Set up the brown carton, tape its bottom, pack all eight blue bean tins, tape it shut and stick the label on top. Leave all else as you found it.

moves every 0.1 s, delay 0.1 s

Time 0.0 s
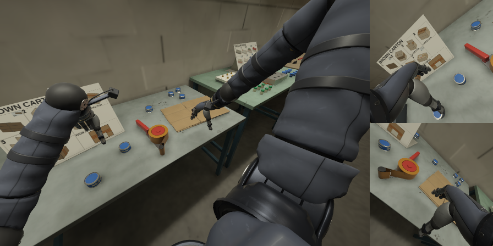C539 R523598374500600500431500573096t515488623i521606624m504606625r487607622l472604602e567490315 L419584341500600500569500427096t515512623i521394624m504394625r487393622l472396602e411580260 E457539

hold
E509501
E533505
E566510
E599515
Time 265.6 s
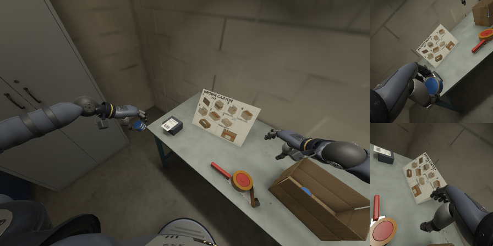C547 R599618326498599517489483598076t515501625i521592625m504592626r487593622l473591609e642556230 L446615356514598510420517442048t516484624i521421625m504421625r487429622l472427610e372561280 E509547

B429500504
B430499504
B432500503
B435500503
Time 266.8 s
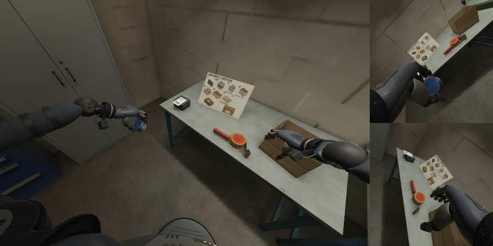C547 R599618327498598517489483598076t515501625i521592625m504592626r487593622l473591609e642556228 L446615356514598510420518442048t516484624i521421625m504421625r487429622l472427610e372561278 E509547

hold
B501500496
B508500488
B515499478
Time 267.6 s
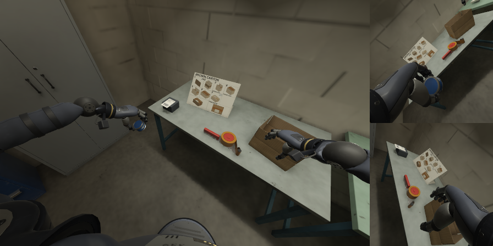C547 R599618326498599517489483598076t515501625i521592625m504592626r487593622l473591609e641556228 L446615356514598510420518442048t516484624i521421625m504421625r487429622l472427610e370561273 E509547

L501500501 B540497436
L502500501t500471493 B544497431
R502501500 B547497428
B549496424
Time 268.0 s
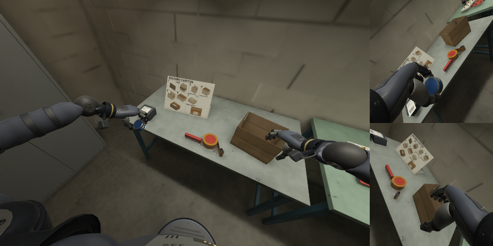C547 R599618326499598517490483598076t515501625i521592625m504592626r487593622l473591609e641556227 L447615356514598510420518442048t515484624i521421625m504421625r487429622l472427610e370561271 E509547

B550496420
B551496420
B551496420
B550496420
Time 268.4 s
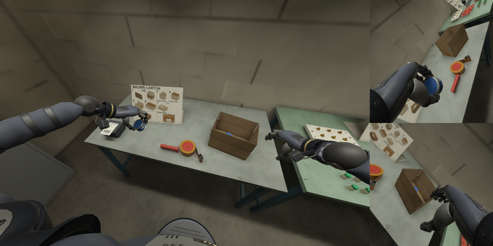C547 R599618326499599517490483598076t515501625i521592625m504592626r487593622l473591609e641556227 L447615356514598510420517442048t515484624i521421625m504421625r487429622l472427610e370561270 E509547

B549496423
B547496427
B544497432
B540497438
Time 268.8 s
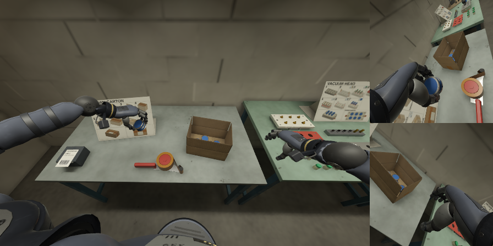C547 R599618326499599517490483598076t515501625i521592625m504592626r487593622l473591609e641556227 L447615356514598510420517442048t515484624i521421625m504421625r487429622l472427610e370561271 E509547

R500499499 B536497444
B531498451
B526498461
R499499499 L499499498 B520499470
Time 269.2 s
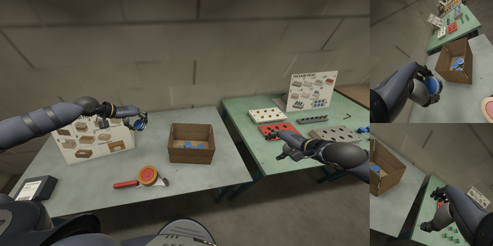C547 R599618326498599517490483598076t515501625i521592625m504592626r487593622l473591609e641556226 L446615356514599510420517442048t515484624i521421625m504421625r487429622l472427610e370561273 E509547

B514499479
L498499497 B508499487
R498498498 L497499497
hold
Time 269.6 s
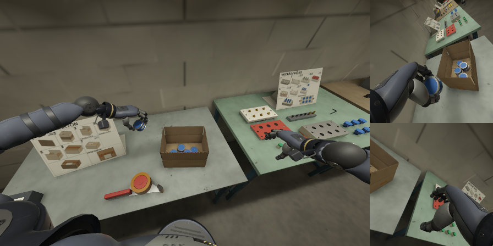C547 R599618326498599517490483598076t515501625i521592625m504592626r487593622l473591609e641556226 L446615355514599510420517442048t515484624i521421625m504421625r487429622l472427610e371561276 E509547

R499499499500499500500 Lt503471493i500517497
hold
hold
hold
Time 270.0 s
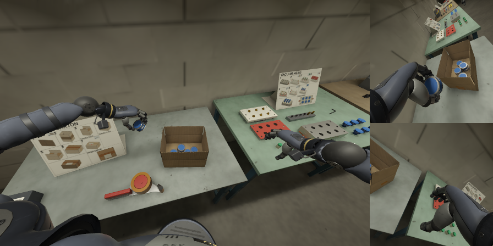C547 R599618326498599517489483598076t515501625i521592625m504592626r487593622l473591609e642556227 L446615356514598510420517442048t515484624i521421625m504421625r487429622l472427610e371561276 E509547

hold
L500499499
hold
hold
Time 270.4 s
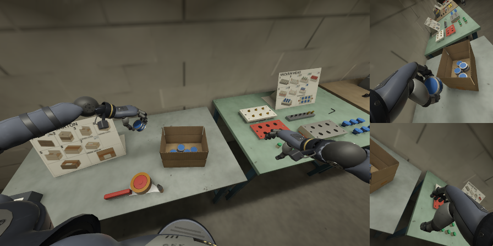C547 R599618326498599517489483598076t515501625i521592625m504592626r487593622l473591609e642556227 L446615356514598510420517442048t516484624i522421625m504421625r487429622l472427610e371561276 E509547

L509503501498497501500 B500500500
L519506503497493502500
L531509505495489502500
L539511506494486503500
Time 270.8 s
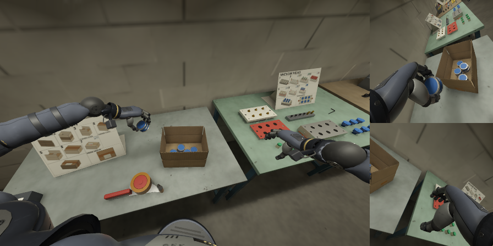C547 R599618326498599517489483598076t515501625i521592625m504592626r487593622l473591609e642556227 L451617356512599508424514436048t516484624i522421625m504421625r487429622l472427610e373562279 E509547

L543513506494484504500
L543512506494483503500
L543512506494484503500
L543512507494484504500
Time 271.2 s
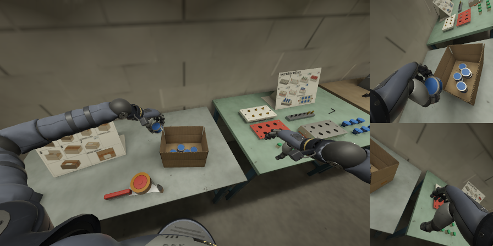C547 R599618326498599517489483598076t515501625i521592625m504592626r487593622l473591609e641556227 L469622359506600500441504420048t516484624i522421625m504421625r487429622l472427610e382569294 E509547

L543512507494484504500
L542513506493484503500e544512534
L542513506493484503500
L542513506494484504500
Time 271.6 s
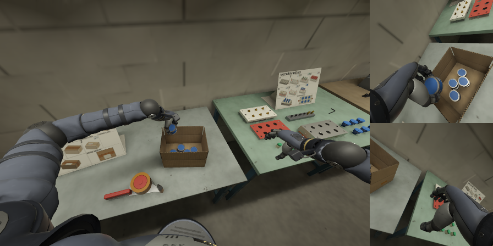C547 R599618326498599517489483598076t515501625i521592625m504592626r487593622l473591609e641556227 L487628361502600490461492408048t516484624i522421625m504421625r487429622l472427610e399577309 E509547

L542513506494484504500
L542513506494484503500
L542513506494484503500
L540512506494485503500
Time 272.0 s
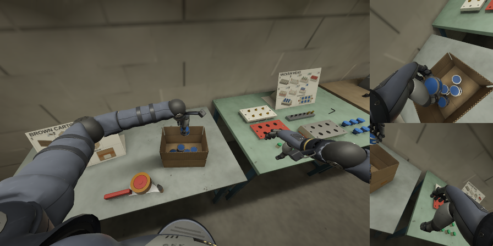C547 R599618326498599517489483598076t515501625i521592625m504592626r487593622l473591609e641556227 L505634364501598481485481403048t516484624i522421625m504421625r487429622l472427610e422582320 E509547

L533509505495488503500
L523507503497491502500
L512504501e517497503
L503501500500499500500e505497502
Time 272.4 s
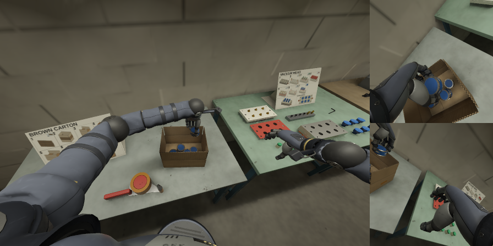C547 R598618326498599517489483598076t515501625i521592625m504592626r487593622l473591609e641556227 L518638365500597474502474403048t516484624i522421625m504421625r487429622l472427610e441584323 E509547

hold
hold
L500510500500500500500
L500522500
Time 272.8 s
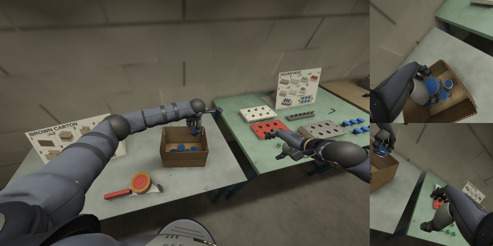C547 R599618326498599517489483598076t515501625i521592625m504592626r487593622l473591609e642556227 L519638365501597475502475403048t516484624i522421625m504421625r487429622l472427610e443583323 E509547

L499536500
L499544500
L500547500
L500546500e509516491
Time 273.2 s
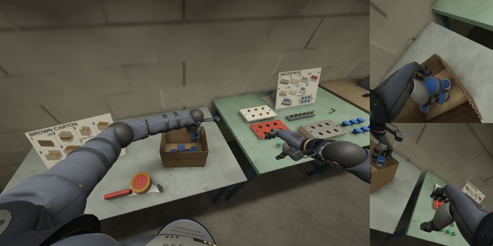C547 R599618326498599517489483598076t515501625i521592625m504592626r487593622l473591609e641556227 L518654365500597474502474403047t516484624i522421625m504421625r487429622l472427610e445589321 E509547

L500544499e510514492
L500541500
L499535500
L500528500t503472493m500514496
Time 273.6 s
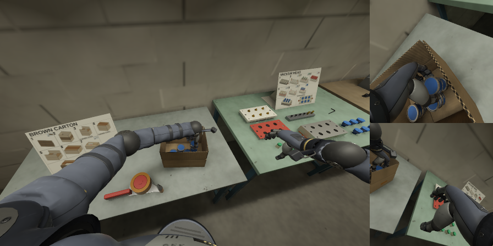C547 R598618326498599517489483598076t515501625i521592625m504592626r487593622l473591609e641556227 L518673366500597474502474403047t516484624i522421625m504421625r487429622l472427610e449596317 E509547

L500523500
L500519499t502478496i499513498m500510498
L500510500t500493499i500504499m500503499
L500503500t499501500i500499500m501499500r500499500l500499500
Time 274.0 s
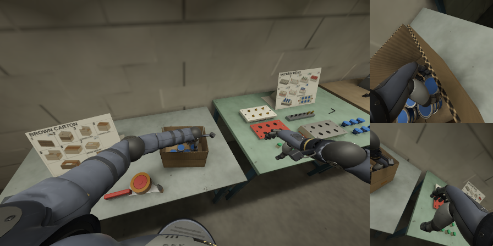C547 R599618326498599517489483598076t515501625i521592625m504592626r487593622l473591609e641556227 L518683365501597474502474403048t517484624i521421625m504421625r487429622l472427610e453601314 E509547

Lt499502500i500498500m501497500r500497500l500497500
Lt499502500i500497500m501496500r500496500l500496500
Lt499503500i500496500m500496500r500495500l500495500
Lt499508499i500493500m500494500r500488500l500488500
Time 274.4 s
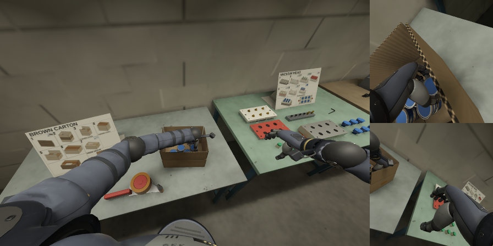C547 R599618326498599517489483598076t515501625i521592625m504592626r487593622l473591609e641556227 L518683366501597474502474403054t516487624i521418625m505418625r487425622l472423610e454601314 E509547

Lt499506500i500496500m499497500r500489500
Lt500503500
R499500501499501501500t500503500i500496500m500496500r500496500l499496501 L500497500
R494503504496504504500t500511500i500488500m500488500r500488500l499488501 L500488500t500499500
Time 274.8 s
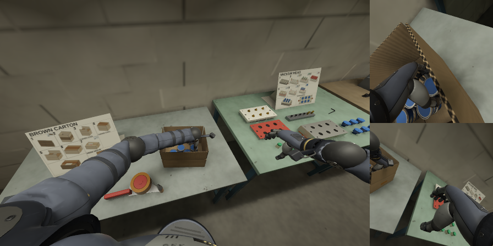C547 R598618326498599517490483598076t515501625i521592625m504592626r487593622l473590609e641556227 L518683366501597474502474403064t515493624i521414625m504414625r487414622l472412610e454601314 E509547

R488507508492508507500t500511500i500488500m500488500 L500476500
R485509511489510509500t500510500i500488500m500488500r500488500 L500461500e485484511
R485509512489511509500t500510500i500488500m500487500r500488500l500493499 L499450501e484479514
R486508511489511509500t500510500i500488500m500487500r500488500l500491499 L500445500e486477513
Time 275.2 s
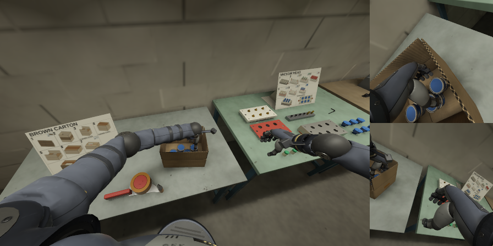C547 R593621330489599505503495600050t515513625i521577626m504578626r487578622l472578610e641558234 L518670366501597475502475403064t515492624i521414625m504414625r487414622l472412610e449598316 E509547

R487508509489511509500t500510500i500487500m500487500r500487500l500490500 L500444499e488478512
R487508509490510510500t500511500i500494500m500494500r500494500l500495500 L500445499e490478511
R486509510490510510500r500495500l500495500 L499449500500502500500t500504500i500496500m500496500r500496500l500496499e491479509
R486509511489511509500t501510497i499493498m500495498 L495458500501505499500t500512500i500488500m500488500r500487500l500489496e486483506
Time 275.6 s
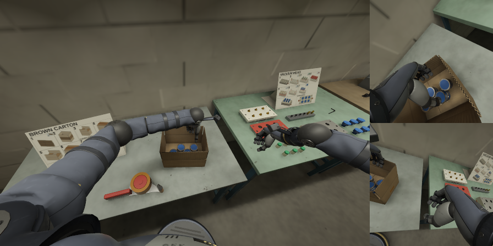C547 R587625333474596492518512598024t515526625i521564626m504564626r487565622l472568609e639559246 L518646365501597475502475403064t515493624i521414625m504414625r487414622l472412610e444588322 E509547

R486509510489511509500t500503500i500498500m500498500 L491470500502508497500t500519499i500481499m500481500r500480500l500487494e480488503
R486509510489510509500t500507498i500496499m500497499 L486483500503512496500
R486509510489510509500t501515496i500493498m500497499 L484492500504515495500l500493496
R486509510490511509500t500501500i500499500m501500500 L482497499505517495500m500497500l499494497
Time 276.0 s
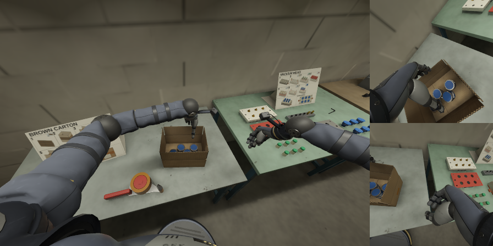C547 R581629337459589482530532590013t515533623i521560625m504561625r487563622l472565609e636562256 L514635366502598479487480403096t515511623i522394624m504395625r487394622l473401605e435583323 E509547

R487510509490511509500t499495502i500504501m500502501 L482499499506517494500
R487510509489510509500t499491503i500506502 L482499499506517494500
R487510509489510509500 L481499499506518494500
R487510509490511509500 L481499499506518494500
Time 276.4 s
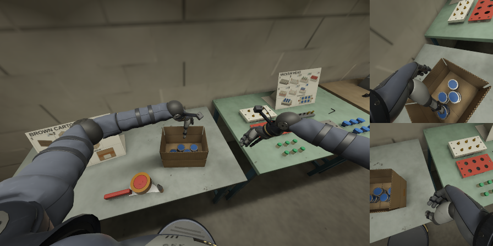C547 R574633341444579476537550578015t515532624i521562625m504562625r487563622l472565609e633565264 L506635366505599487461490408096t515512623i522394624m504393625r487393622l472396602e421583319 E509547

R486510509490511510500 L481500499505517494500
R486509509490511510500 L481499500505517494500
R487510509489510509500 L481499500506517494500
R487511508489510509500 L482499500506517494500
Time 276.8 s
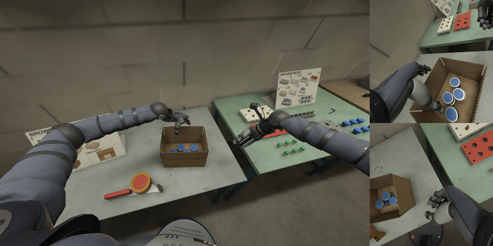C547 R568636345429566475540567562016t515532624i521563626m504563625r487563622l472565609e628569271 L498634366512599493438502422096t515512623i522394624m504393625r487393622l472396602e408582313 E509547

R486510509489511509500e489508514 L482500499505517494500e479491488
R486510508489511509500e489507512 L481500500505517495500
R486510509490510509500 L481499500506518495500
R486511508490510509500 L481499500506518494500
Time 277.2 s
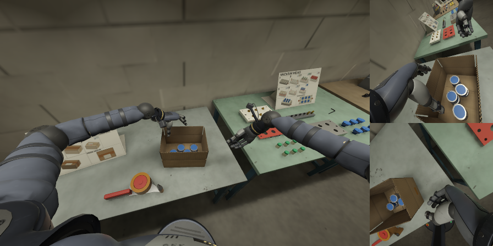C547 R560641350416550478538583541016t515532624i521563626m504563625r487563622l472565609e622574278 L490634366519598498419515443096t515512623i522394624m504393625r487393622l472396602e397579307 E509547

R486510508489511510500 L481499500506517494500
R487510508489511510500 L481500500506517494500
R486511508490511509500 L481500500506518494500
R486510508490511509500 L481500500506518494500
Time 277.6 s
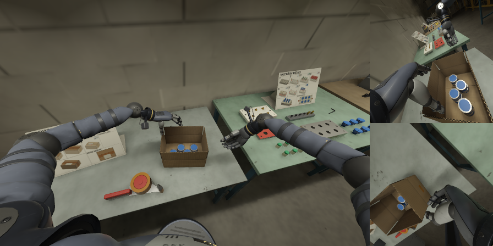C547 R555644353408535484531592524016t515532624i521563626m504563625r487563622l472565609e618579281 L483634366527596501410526464096t515512623i522394624m504393625r487393622l472396602e394581303 E509547

R486510507489510509500 L482499500506518494500
R486510507489510509500 L482499500506518494500
R486510507490510509500 L483500500506517495500
R491507504494507506500 L490500500504510497500
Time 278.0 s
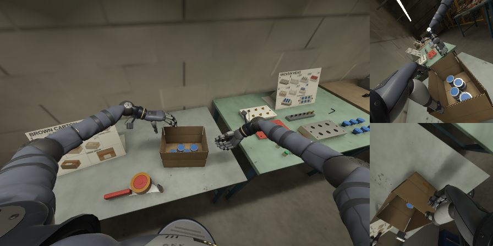C547 R548648357402521494520598505016t515532624i521563626m504563625r487563622l472565609e611585284 L475633366536593501407536491096t515512623i522394624m504393625r487393622l472396602e394586300 E509547

L497500500
hold
hold
hold
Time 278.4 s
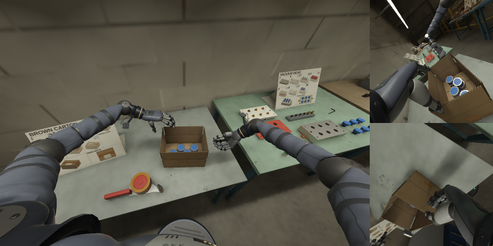C547 R547649358401517498517599500016t515532624i521563626m504563625r487563622l472565609e609587285 L473633366538593502407538497096t515512623i522394624m504393625r487393622l472396602e395587300 E509547

hold
L500501500
L500501500
hold
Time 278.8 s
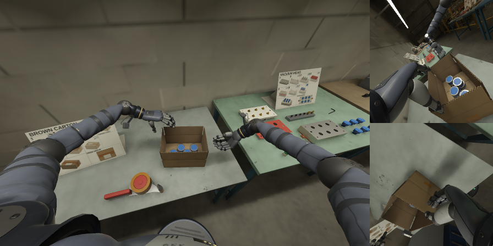C547 R547649358401517498517599501016t515532624i521563626m504563625r487563622l472565609e609587285 L474633366538593501407538497096t515512623i522394624m504393625r487393622l472396602e395587300 E509547

hold
R497504500 L502511500500501500500
R493509499 L504522501
R487514499500501500500 L507533502499501500500
R483515499500502499500 L511536503500501500500e518514506
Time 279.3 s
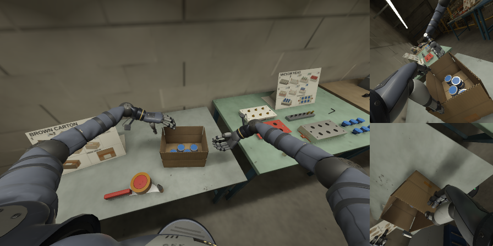C547 R546651357401517498517599501016t515532624i521563626m504563625r487563622l472565609e608588285 L474638366538593501407538498096t515512623i522394624m504393625r487393622l472396602e397589301 E509547

R479510498500501496500 L516526501
R476503499500500493500 L520509500
R474498499500500488500e493484515 L522503500
R473499499500500484500 L523503500
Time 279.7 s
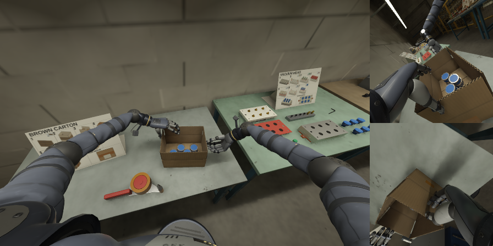C547 R537656357403522499522598500016t515532624i521563626m504563625r487563622l472565609e605589287 L481649367538593500407538499096t515513623i522394624m504393625r487393622l472396602e404594303 E509547

R474501500500500482500 L524506500
R474504500500500482500 L524510500500500500500t501495502
R474507500500500483500 L523514500500500502500t501493503
R476510499500499483500 L521517500500500504500t501491503
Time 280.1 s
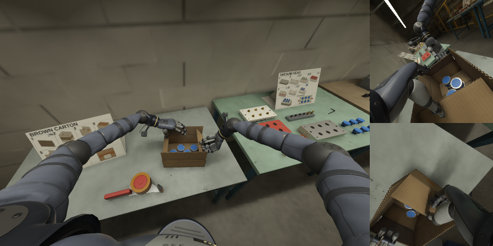C547 R528657357411546500546589500016t515532624i521563626m504563625r487563622l472565609e600581295 L490651367537593501407537499096t514518621i522394624m504393625r487393622l472396602e409596306 E509547

R479513499500499483500 L518520500500500507500t501490503
R482514500500500485500 L517522500500500510500t501490503
R486513500500500487500e471495513 L516523499500500513500t502490503
R490512500500500489500 L514524499499500515500t502490503e521494514
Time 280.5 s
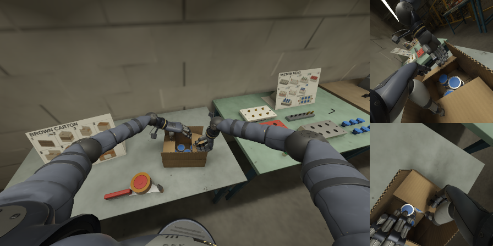C547 R520663357425566499566575501015t515532624i521561625m504562625r487563622l472565609e588578302 L498659368526596500404526499096t514515622i522394624m504393625r487393622l472396602e417597310 E509547

R493511499500500491500 L512524500500500516500t502490503e523492514
R494510499500500493500 L509523500500500516500t502491503e523493512
R496507499500500496500 L505517500500500510500
L500510500
